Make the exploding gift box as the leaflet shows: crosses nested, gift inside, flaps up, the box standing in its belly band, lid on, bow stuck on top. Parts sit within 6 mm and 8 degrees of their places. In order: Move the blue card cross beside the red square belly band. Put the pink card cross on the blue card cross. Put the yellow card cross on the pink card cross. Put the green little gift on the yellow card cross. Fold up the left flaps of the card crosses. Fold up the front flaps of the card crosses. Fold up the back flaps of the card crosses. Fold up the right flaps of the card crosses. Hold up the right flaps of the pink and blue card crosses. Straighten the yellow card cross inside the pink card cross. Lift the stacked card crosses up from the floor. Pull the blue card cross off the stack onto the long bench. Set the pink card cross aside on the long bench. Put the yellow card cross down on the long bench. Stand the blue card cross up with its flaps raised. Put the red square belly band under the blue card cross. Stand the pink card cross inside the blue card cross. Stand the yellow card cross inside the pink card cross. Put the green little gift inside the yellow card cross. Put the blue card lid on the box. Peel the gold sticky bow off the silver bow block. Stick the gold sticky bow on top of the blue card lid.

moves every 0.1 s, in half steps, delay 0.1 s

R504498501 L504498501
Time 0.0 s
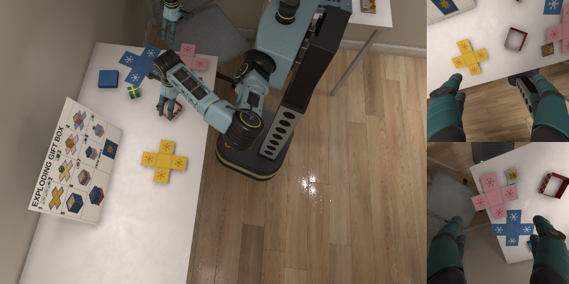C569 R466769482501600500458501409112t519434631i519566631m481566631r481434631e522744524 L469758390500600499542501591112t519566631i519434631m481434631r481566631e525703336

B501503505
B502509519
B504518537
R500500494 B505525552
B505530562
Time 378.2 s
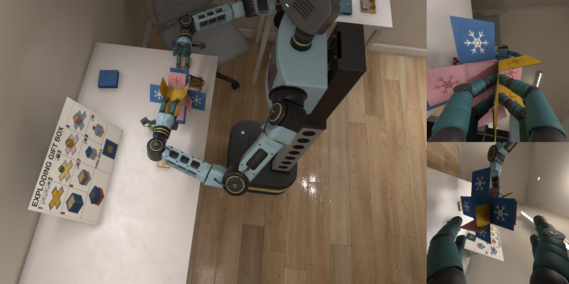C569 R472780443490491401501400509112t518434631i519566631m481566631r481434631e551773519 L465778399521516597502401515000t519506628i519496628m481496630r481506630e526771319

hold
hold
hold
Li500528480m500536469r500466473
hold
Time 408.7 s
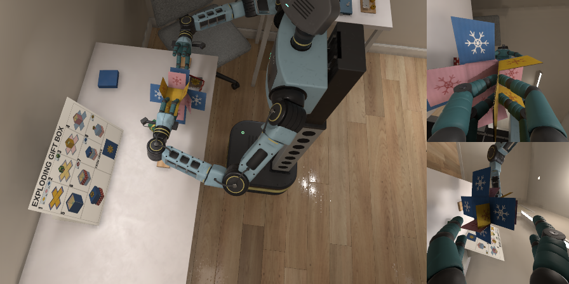C569 R471780443489492401499400509111t518437631i519564631m481564631r481437631e551774518 L465779399521515597502401515000t519506628i519495628m481496630r481505629e526771319

R493486507505506463500t500512500i500489500m500489500r500511500
R492486509505506456500t500512500i500489500m500489500r500511500 Li500527481
R492484509505508453500t500512500i500489500m500489500r500511500
R491486511505508453500t500512500i500489500m500489500r500511500
R492486512506508454500t500511500i500490500m500489500r500511500
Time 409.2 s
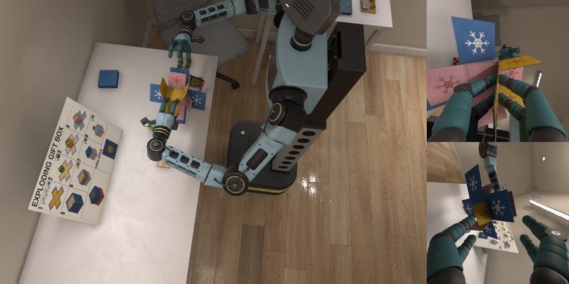C569 R470778445483499401472404506073t518457631i519546632m481546631r481454631e552772521 L465778399521515597502401515000t519506628i519495628m481496630r481505629e526771319

R491486511506506454500t500505500i500489500m500489500r500511500
R492484509506506454500t500504500i500491500m500495500r500504500
R492482509505506453500i500496500m500495500r500505500
R492482509505508453500i500498499r500503499
R492482509506508454500t500508499i500489498m500487498r500513498e485462519
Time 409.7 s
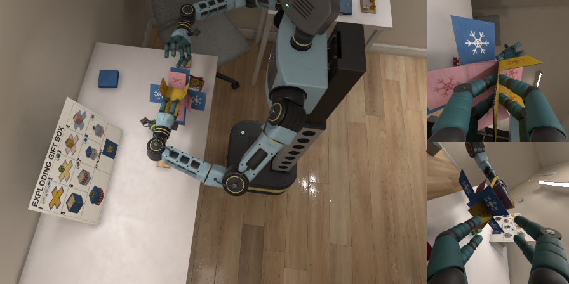C569 R468775447480509402442419504053t518466631i519535632m481535631r481465631e551766525 L465778399521515597502401515000t519505628i519495628m481496630r481505629e526771319

R492484509506508454500t500504499i500494499m500495499r500505499
R492484509506506454500t500499500i500501500m500501500r500499500
R492484509505506453500i500504501
R492484509505506453500
R491482511506508454500
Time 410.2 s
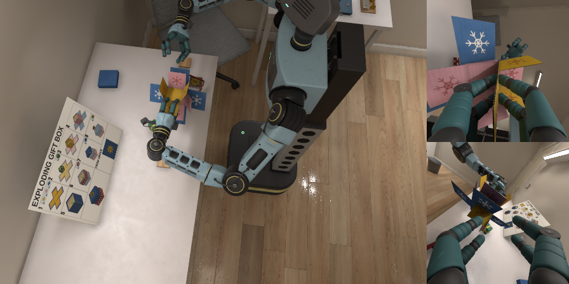C569 R465772449480520404418442505048t518468631i519532631m481532631r481468631e548759529 L465778399521516597502401515000t519505628i519495628m481496630r481505629e526771319

R492482509506508454500i500501500
R492482509506508454500
R492484509507506452500
R490486508507506452500e473468497
R490484508506506454500
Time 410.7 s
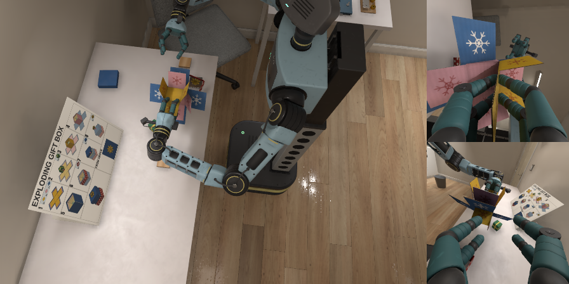C569 R463769451484530406404472507050t518467631i519533631m481533631r481467631e544753530 L465778399521516597502401515000t519505628i519495628m481496630r481505629e526771319

R491486506506508454500
R492488502505512456500
R492494495507518457500 Lt500483491i500528480r500466471
R490498489506522458500
R489500483506526461500
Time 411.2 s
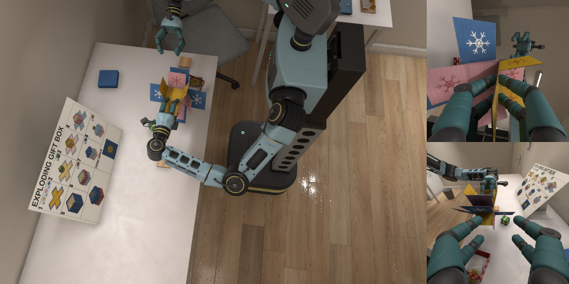C569 R461767451488538409401504515050t518467631i519533631m481533631r481467631e540747529 L465778399521516597502401515000t519506628i519495628m481496630r481505629e526771319

R489500481506528461500
R490502479508528462500
R489502481508528462500e484474495
R489504483506528461500
R490504482506528461500
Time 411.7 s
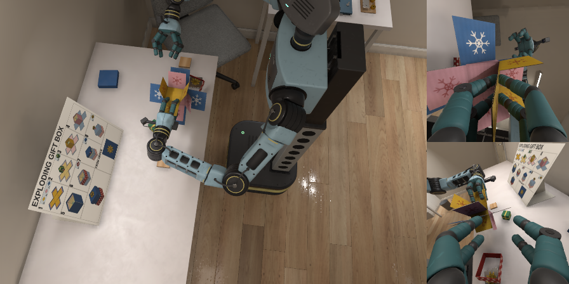C569 R458768447483547413411530534050t518467631i519533631m481533631r481467631e537743528 L465778399521515597502401515000t519506628i519495628m481496630r481505629e526771319

R490504482506528461500
R490504479508528462500
R488504478508528462500
R488504478508528462500
R488504478508528462500
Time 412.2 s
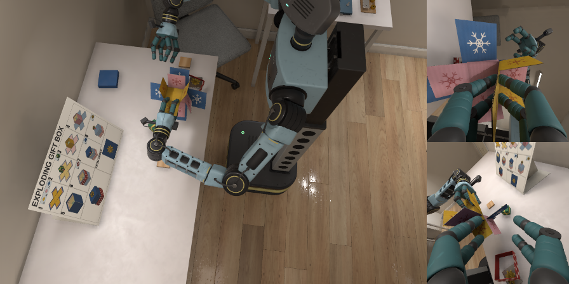C569 R455769443481556420431550552050t518467631i519533631m481533631r481467631e533739526 L465778399521516597502401515000t519506628i519495628m481496630r481505629e526770319

R487504480508528462500
R487502480506528461500e470472473
R487502480505528463500
R487502480506528461500
R487502480508528462500
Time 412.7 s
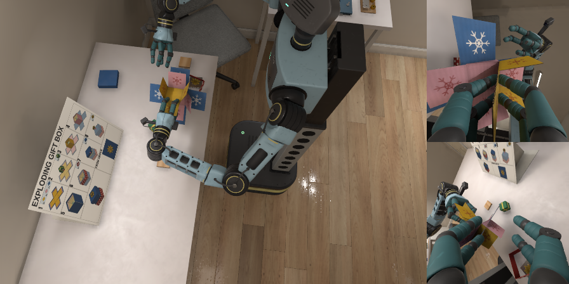C569 R452770439482565426458563565050t518467631i519533631m481533631r481467631e527734521 L465778399521516597502401515000t519506628i519495628m481496630r481505629e526770319

R487502480508528462500
R487502480508528462500
R489504481508528462500
R489504481508528462500
R490508479507526464500
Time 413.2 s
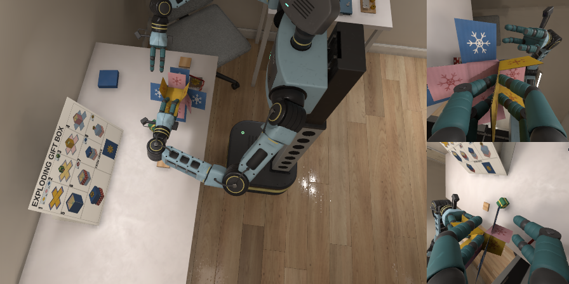C569 R449771435488573433490567574050t518467631i519533631m481533631r481467631e521729514 L465779399521516597502401515000t519506628i519495628m481496630r481505629e526770319

R494518470505518474500
R497528460503512485500e479500462
R502534456 Lt500483490r500466472
R506532458
R507526467
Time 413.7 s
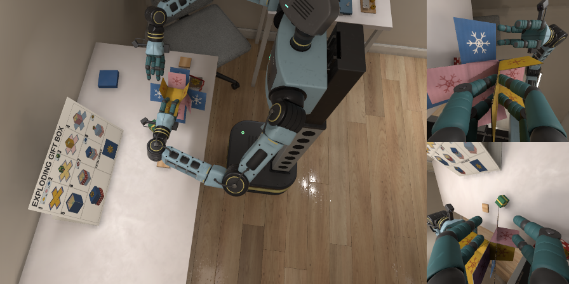C569 R448776427492576436508565576050t518467631i519533631m481533631r481467631e516728506 L465779399521516597502401515000t519506628i519496628m481496630r481505629e526771319

R506518476
R506510487
hold
hold
hold
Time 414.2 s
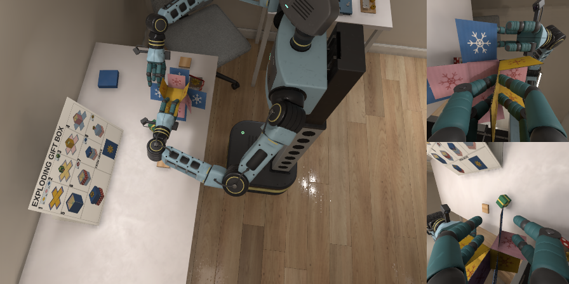C569 R448780423492576436508565576050t518467631i519533631m481533631r481467631e515730503 L465779399521515597502401515000t519506628i519495628m481496630r481505629e526771319

hold
hold
hold
hold
hold
